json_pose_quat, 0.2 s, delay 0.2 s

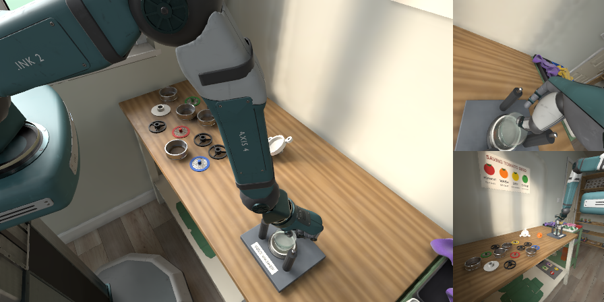R 557 -235 93, 5 7 -100, 83 -56 0, 11, tips 15 28 124, 16 65 125, 6 43 74. Camera 259 -436 718, 30 62 -72, 90 -43 0
{"arm": {"position": [0.557, -0.235, 0.093], "rotation": [0.021, -0.882, -0.468, -0.038], "gripper": 0.011, "thumb": [0.015, 0.028, 0.124], "index": [0.016, 0.065, 0.125], "middle": [0.006, 0.043, 0.074]}}

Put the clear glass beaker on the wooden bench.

{"arm": {"position": [0.556, -0.236, 0.071], "rotation": [0.021, -0.882, -0.469, -0.039], "gripper": 0.009, "thumb": [0.015, 0.030, 0.124], "index": [0.015, 0.063, 0.125], "middle": [0.006, 0.044, 0.074]}}
